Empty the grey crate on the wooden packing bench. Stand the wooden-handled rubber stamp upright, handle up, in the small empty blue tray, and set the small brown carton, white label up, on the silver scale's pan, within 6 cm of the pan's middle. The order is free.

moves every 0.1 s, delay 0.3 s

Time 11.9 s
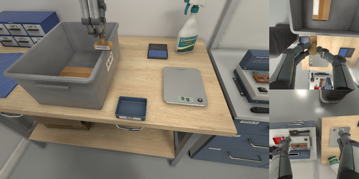C549 R599539305500600497401500512126t500425646i512574647m488574647e640523230 L479542343498600501514500599013t500515645i512485646m488486646e402500288

L521507474
L519514476
L516521480
L512526484
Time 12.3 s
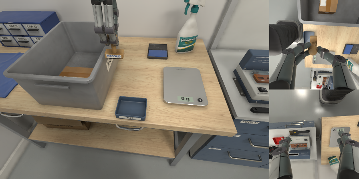C549 R599539305500600497401500512126t500425646i512574647m488574647e640523230 L489543332498600501514500599013t500515645i512485646m488486646e404498288

L507531489
L503532493e500508507
L501532496500500499500e500508506
L500532496e500509507
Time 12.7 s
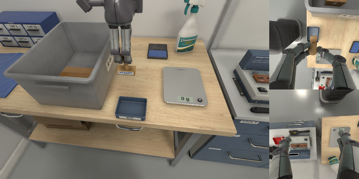C549 R599539305500600497401500512126t500425646i512574647m488574647e640523230 L495554324498600500514500599013t500515645i512485646m488486646e406500290

L499532499e500511509
L498532500e501511509
L498531499e501512509
L498529499e501511508
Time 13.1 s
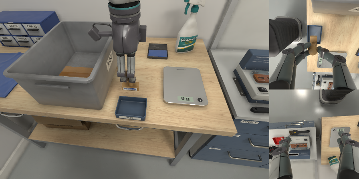C549 R599539305500600497401500512126t500425646i512574647m488574647e640522230 L496568323499600500514500599013t500515645i512485646m488486646e405503292

L499524500e503509507
L499519500e503507506
L499514499
L500508498
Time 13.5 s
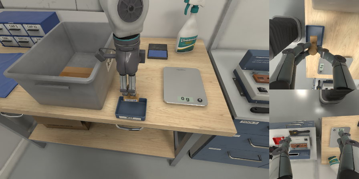C549 R599539305500600497401500512126t500425646i512574647m488574647e640523230 L496582323499600500514500599013t500515645i512485646m488486646e406507295

L499504498
hold
hold
hold
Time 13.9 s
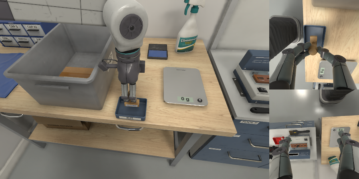C549 R599539305500600497401500512126t500425646i512574647m488574647e640523230 L496588323499600500514500599013t500515645i512485646m488486646e406508296

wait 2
L499501499
L498503499
L498504499
L499504500
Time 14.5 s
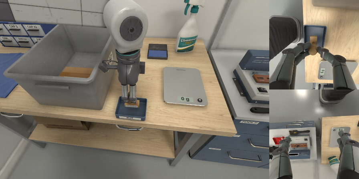C549 R599539305500600497401500512126t500425646i512574647m488574647e640523230 L496588323499600500514500599013t500515645i512485646m488486646e406508296

L499505500
L498505499
L497505499
L497504500
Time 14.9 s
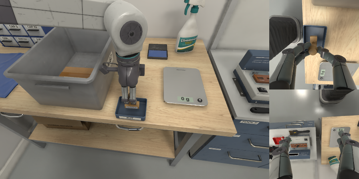C549 R599539305500600497401500512126t500425646i512574647m488574647e640523230 L496590323499600500514500599013t500515645i512485646m488486646e406509297

L498504500
L499504500
L500504500
L499504499
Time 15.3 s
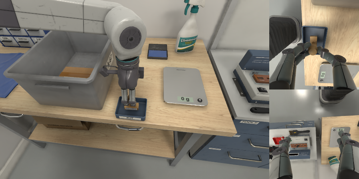C549 R599539305500600497401500512126t500425646i512574647m488574647e640523230 L495593324499600500514500599013t500515645i512485646m488486646e406510297

L498503499
L498502499
L499501499
L499501499
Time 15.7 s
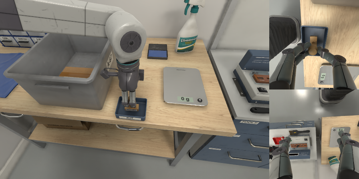C549 R599539305500600497401500512126t500425646i512574647m488574647e640523230 L495595324499600500514500599013t500515645i512485646m488486646e406511298

hold
L498500499
L499500499
hold
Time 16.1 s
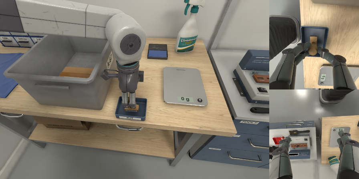C549 R599539305500600497401500512126t500425646i512574647m488574647e640523230 L495596324499600500514500599013t500515645i512485646m488486646e406512298

hold
L499500500
hold
L499500499
L499500498
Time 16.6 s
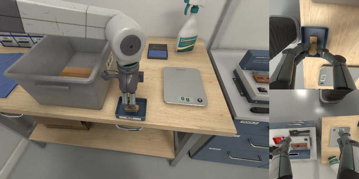C549 R599539305500600497401500512126t500425646i512574647m488574647e640523230 L495597324499600500514500599013t500515645i512485646m488486646e406512299

hold
L499500499
L499501500
L499501499
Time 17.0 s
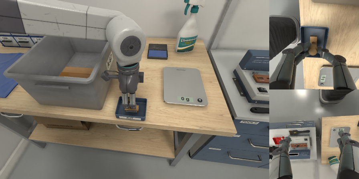C549 R599539305500600497401500512126t500425646i512574647m488574647e640523230 L495597324499600500514500599012t500515645i512485646m488486646e406512299

L499501499
Lt500492497i500508497m500506498
L499500499i500508498m500506498
hold
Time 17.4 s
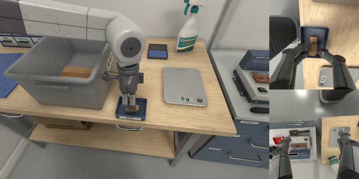C549 R599539305500600497401500512126t500425646i512574647m488574647e640523230 L495598324499600500514500599008t500512644i512486646m488488646e407512299

hold
Lt500492497
L499498499
Lt500493497i500506498
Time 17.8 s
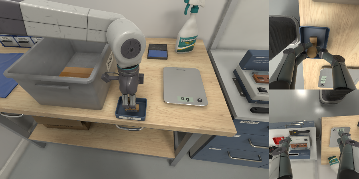C549 R599539305500600497401500512126t500425646i512574647m488574647e640523230 L496599324499600500514500599005t500511644i512488646m488490645e407513299

Lt500501499i500499499m500498500
Lt500515502i500487501m500486502
Lt500524502i500479501m500482502
Lt500522502i500480501m500479501
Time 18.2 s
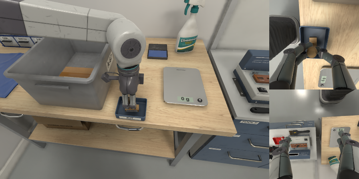C549 R599539305500600497401500512126t500425646i512574647m488574647e640523230 L496599324499600500514500599004t500510644i512488646m488490645e407513299

Lt500513500i500488500m500486500
hold
hold
hold
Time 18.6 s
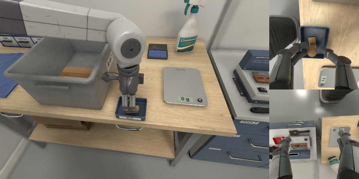C549 R599539305500600497401500512126t500425646i512574647m488574647e640523230 L496598324499600500514500599045t500532646i512469647m488471647e407513299

hold
L499495499
L499491499t500503500i500497500m500497500
L499485499t500508500i500492500m500492500
L499480499t500513500i500486500m500487500
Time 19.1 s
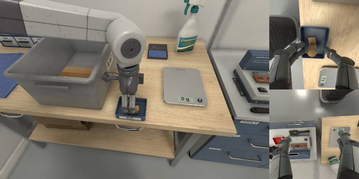C549 R599539305500600497401500512126t500425646i512574647m488574647e640523230 L496598324499600500514500599052t500535645i512466647m488466647e407512299

L499472500t500517500i500483500m500483500e500490494
L499466501t500518500i500482500m500482500
L498461502t500519500i500482500m500482500
L496461503t500519500i500482500m500482500
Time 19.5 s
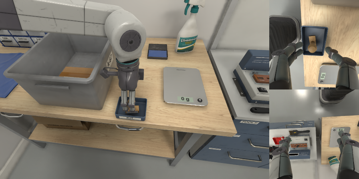C549 R599539305500600497401500512126t500425646i512574647m488574647e640523230 L496592324499600500514500599071t500545646i512456647m488457647e406509297

L494461504t500516499i500484499m500484499
L493461505t500509500
L493462506t500504500e499491493
L492463506e501490493
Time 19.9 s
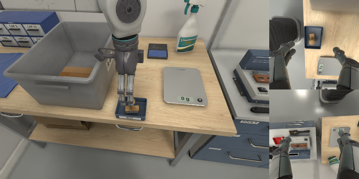C549 R599539305500600497401500512126t500425646i512574647m488574647e640523230 L495576325499600500514500599118t500569646i512433647m488433647e404505293

L487466508
L481470511500501500500
L474478514
L468485516
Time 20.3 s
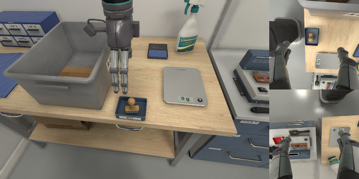C549 R599539305500600497401500512126t500425646i512574647m488574647e640523230 L492560328499600500514500599126t500575646i512426646m488426646e403501290

L466491518
L466495518e487505496
L467498517
L467499517
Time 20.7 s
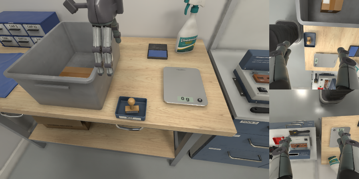C549 R599539305500600497401500512126t500425646i512574647m488574647e640523230 L481552335499600500515500599126t500575646i512426646m488426646e396503287

L467500518
L467500518
L467499518
L467500517
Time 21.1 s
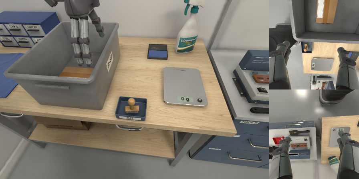C549 R599539306500600497401500512126t500425646i512574647m488574647e640523230 L467552343500600500515500599126t500575646i512426646m488426646e390506285

L468502517e494505498
L469506517
L471513515
L473521513
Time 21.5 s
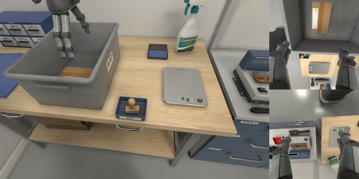C549 R599539305500600497401500512126t500425646i512574647m488574647e640523230 L453552351500600500515500599126t500575646i512426646m488426646e385509284

L479527510
L484530507
L489533504
L494533502e497508502
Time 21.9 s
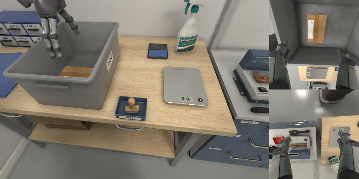C549 R599539305500600497401500512126t500425646i512574647m488574647e640523230 L441559357499600500515500599126t500575646i512426646m488426646e381514283

L496533501e498510504
L497532500e496520507
L497529499
L498521499
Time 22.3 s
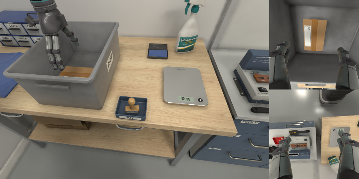C549 R599539305500600497401501512126t500425646i512574647m488574647e640523230 L437574360499600500515500599126t500575646i512426646m488426646e378519284

L499514499
L499509499
L499504499
hold
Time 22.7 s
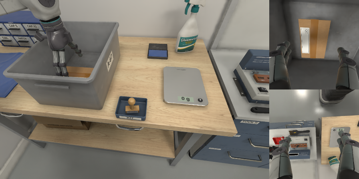C549 R599539305500600497401501512126t500425646i512574647m488574647e640523229 L437585360499600500515500599126t500575646i512426646m488426646e377525285

hold
L499501499t500497500i500504500m500504500
L499504499t500497501i500503501m500503501
L499507499t500489503i500509503m500509503
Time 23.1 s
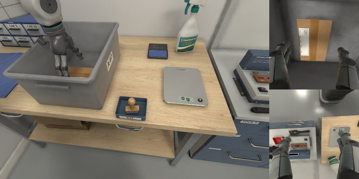C549 R599539305500600497401501512126t500425646i512574647m488574647e640523230 L436588360499600500515500599126t500575646i512426646m488426646e376525285

L499509499t500497500i500502500m500502500
L499513499t500494502i500506502m500506502
L500516499t500504498i500498499m500498499
L499518498500500501500t500498500i500501500m500501500
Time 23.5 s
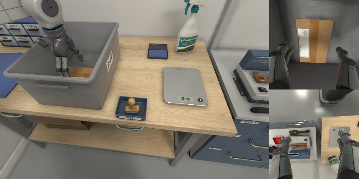C549 R599539305500600497401500512126t500425646i512574647m488574647e640523230 L436591360499600500515500599117t500567648i512433648m488433648e376526285

L499518498t500491501i500506501m500507501
L499514498t500502499i500498499m500498499
L499511498
L499507499
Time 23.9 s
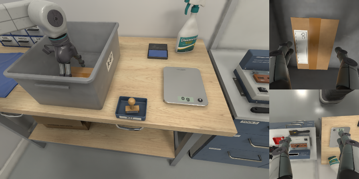C549 R599539305500600497401501512126t500425646i512574647m488574647e640523230 L436599360498600500515500599113t500565647i512435648m488435648e376529286

L499505499
hold
hold
Lt500496500i500502500m500502500
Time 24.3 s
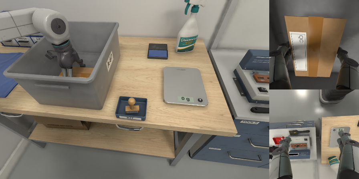C549 R599539305500600497401501512126t500425646i512574647m488574647e640523230 L436603360498600500515500599121t500570646i512432647m488432647e376530286

Lt500490500i500507500m500508500
Lt500488500i500511500m500511500
Lt500491499i500511499m500511499
Lt500494499i500510499m500510499
Lt500496500i500504500m500504500
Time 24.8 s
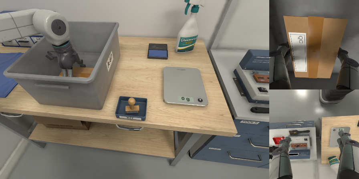C549 R599539305500600497401501512126t500425646i512574647m488574647e640523230 L435603360498600500515500599110t500563646i512436647m488437647e376531286

Lt500501502
Lt500490503i500509502m500509502
Lt500480502i500517501m500517501
Lt500477501i500518501m500518501
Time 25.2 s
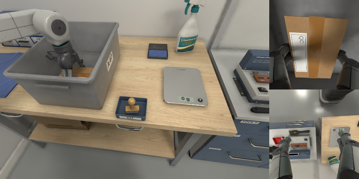C549 R599539305500600497401501512126t500425646i512574647m488574647e640523230 L435603360498600500515500599097t500558645i512444646m488444646e376531286

L500499499t500474499i500522499m500522499
hold
Lm500522499
hold
